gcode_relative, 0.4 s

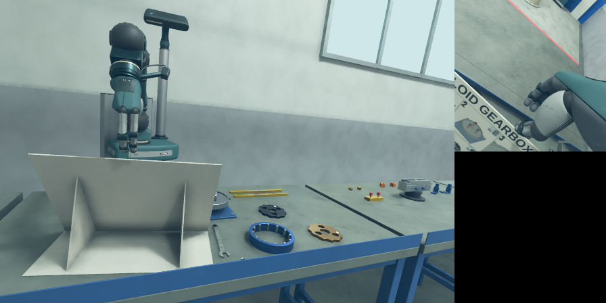R 693 -209 307, -15 10 -98, 90 -39 -18, 30, tips 15 24 124, 21 69 125, 4 69 125. Base. Camera 1224 -369 404, -76 62 -18, 61 79 10

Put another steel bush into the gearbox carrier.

G91 G1 X0.8 Y-0.7 Z0.7 A0.0 B0.0 C0.0 S36.4
M100 (thumb) 0.1 -8.6 1.5
M100 (index) -1.0 10.7 2.2
M100 (middle) 0.0 -9.9 -8.0
